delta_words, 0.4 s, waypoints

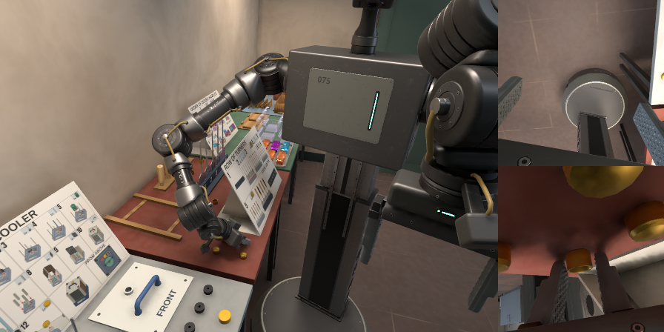R 4 728 812, 53 69 48, -67 0 74, 28. L 215 282 260, 0 100 0, -83 0 56, 110. Camera 747, 2 47 88, 100 -3 0

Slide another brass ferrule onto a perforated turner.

R left 1 up 6 tipaway 0 close 28 L right 0
